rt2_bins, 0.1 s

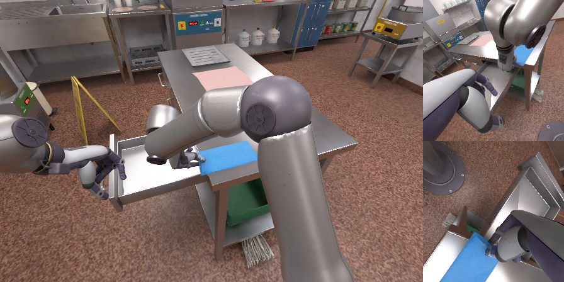R 500 -143 910, 13 -77 -62, 25 63 -73, 0, tips 17 39 138, 23 54 138, 5 37 96, -11 29 80. L 420 109 1008, -19 -16 -97, -82 57 7, 24, tips 16 -20 137, 25 -83 138, 6 -36 98, -11 -31 88. Camera 48 -28 1449, 68 -24 -69, -34 -94 0

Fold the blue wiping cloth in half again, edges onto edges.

0 127 127 133 135 127 128 255 128 128 128 128 128 128 128 128 127 128 128 127 128 128 128 128 128 128 198 128 128 128 128 128 128 128 128 128 128 128 128
